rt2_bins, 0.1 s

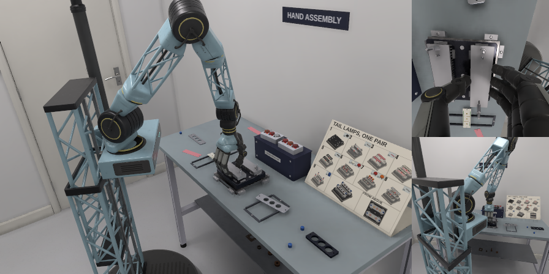R 486 73 83, 0 0 -100, -87 -49 0, 39, tips 0 -31 175, 30 31 178, 0 30 178, -30 30 178. Base. Camera 405 -1268 936, -1 89 -46, 99 -4 -10

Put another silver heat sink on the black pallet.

0 128 128 128 128 128 128 215 128 128 128 128 128 128 128 128 128 128 128 128 128 128 128
